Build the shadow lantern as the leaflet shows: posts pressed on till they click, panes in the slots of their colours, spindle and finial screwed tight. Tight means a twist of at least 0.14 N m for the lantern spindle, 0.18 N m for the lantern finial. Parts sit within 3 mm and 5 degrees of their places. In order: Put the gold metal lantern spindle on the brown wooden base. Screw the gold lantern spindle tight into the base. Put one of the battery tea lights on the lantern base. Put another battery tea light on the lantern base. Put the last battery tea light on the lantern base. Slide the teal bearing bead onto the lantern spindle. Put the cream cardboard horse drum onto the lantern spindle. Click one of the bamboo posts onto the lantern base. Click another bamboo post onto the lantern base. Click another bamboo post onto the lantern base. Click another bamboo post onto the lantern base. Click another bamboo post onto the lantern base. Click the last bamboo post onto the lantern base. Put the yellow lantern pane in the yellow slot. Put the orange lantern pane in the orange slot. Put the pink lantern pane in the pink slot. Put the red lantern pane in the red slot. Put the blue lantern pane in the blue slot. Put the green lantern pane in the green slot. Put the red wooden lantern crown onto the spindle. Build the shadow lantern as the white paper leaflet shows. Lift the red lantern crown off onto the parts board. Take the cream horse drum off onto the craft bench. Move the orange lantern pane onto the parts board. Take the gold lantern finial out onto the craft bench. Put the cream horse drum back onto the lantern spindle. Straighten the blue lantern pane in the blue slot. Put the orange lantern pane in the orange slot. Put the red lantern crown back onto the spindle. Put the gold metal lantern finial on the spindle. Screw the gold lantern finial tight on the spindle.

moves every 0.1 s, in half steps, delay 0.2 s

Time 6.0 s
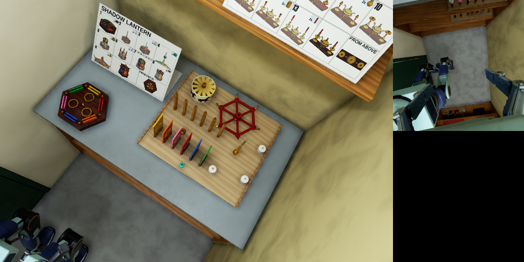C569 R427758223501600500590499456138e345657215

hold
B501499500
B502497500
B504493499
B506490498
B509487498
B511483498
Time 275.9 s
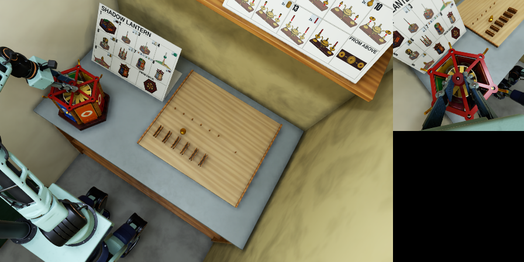C569 R407772391545587522544500410028e392674297

R500510500
R500510500
R499512498
R499512498
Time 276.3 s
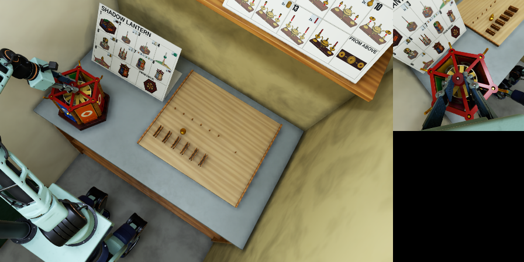C569 R407774391545587522544500410028e392675298

R500508500
hold
hold
R500500500
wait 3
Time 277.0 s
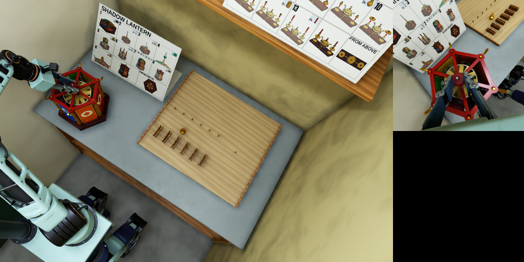C569 R407775390545587522544500410028e391675298

R500500500500500500517
hold
hold
hold
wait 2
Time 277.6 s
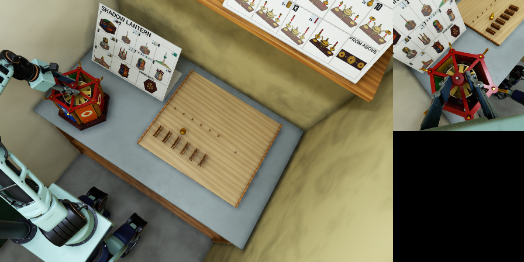C569 R407775390545587522544500410045e391675298

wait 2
R500468500
R504438499
R525428495498498504500
R549438490498498507495
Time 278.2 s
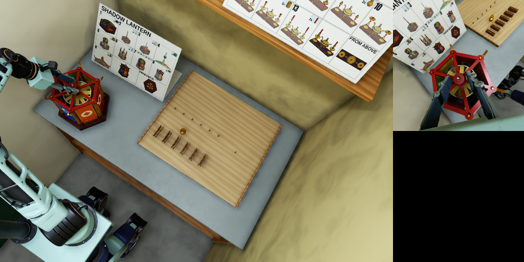C569 R407768390545587522544500410045e394673296

R582474482495496510500
R610510474492492512500
R623530474492492515500
R623534471492492515500
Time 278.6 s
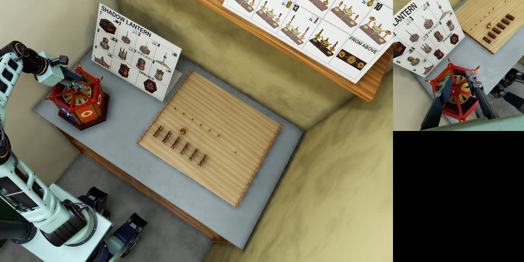C569 R424762387538590521548500412040e406666291

R624534470493490514500
R631536469492490515500
R630536470490492513500
R628536472490490513500
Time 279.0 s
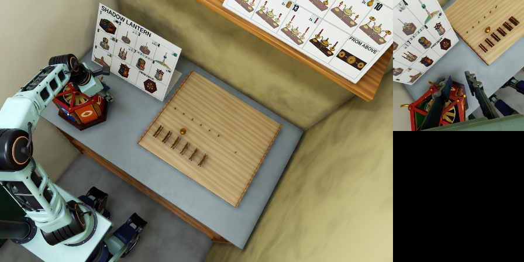C569 R453770381526595517554501416040e420663292

R624534473490490513500
R626534471492490512500
R630536470492490512500
R630536470490490513500
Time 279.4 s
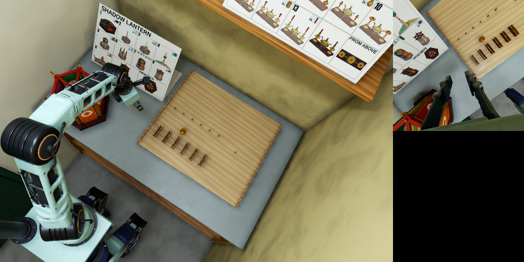C569 R481778374515598512559500420040e433667299

R630536470489490512500
R624538473491492511500
R605542475492492509500e575554538
R590552479494494508500
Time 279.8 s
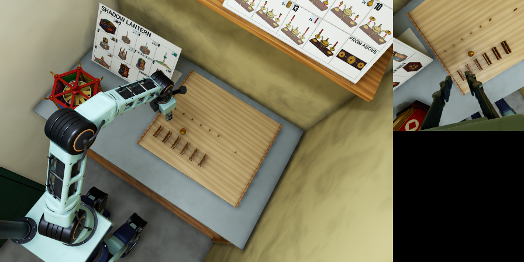C569 R509786368504600504565500424040e452676309

R561564488495496504500
R538574492498498501500
R517570496
R503554497
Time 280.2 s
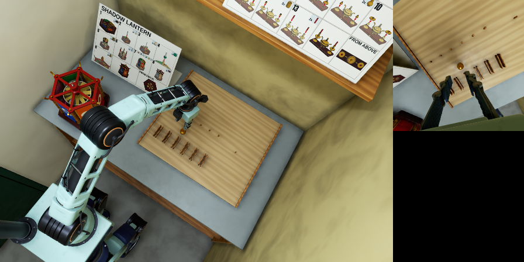C569 R524800365499600500568501426040e465688315

R499530498499500498500
hold
hold
hold
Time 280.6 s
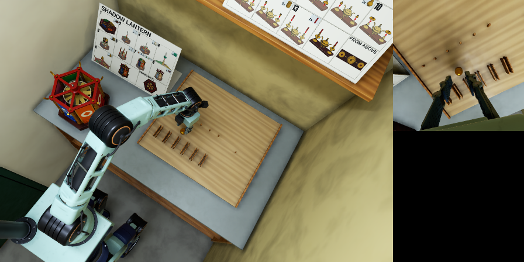C569 R525807364500600500568500426040e467692318

hold
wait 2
R501514502
R504530502
R504544502
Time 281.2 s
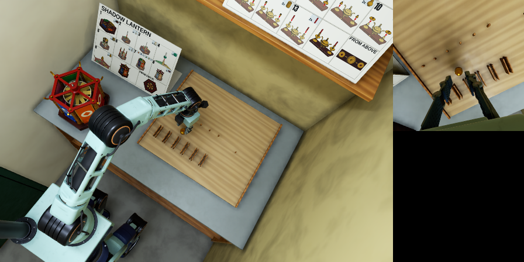C569 R525807364500600500568500426040e467692318

R503548500502500499500
R499544498
R499534498
R500518500
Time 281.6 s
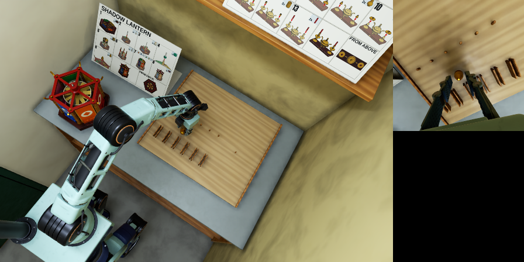C569 R526817365500600500568500426040e470697320

hold
R500500500
R500500500500500500460
hold
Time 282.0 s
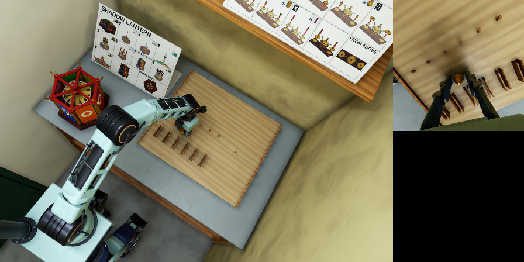C569 R525820365500600500568500426040e470698321

hold
hold
hold
hold
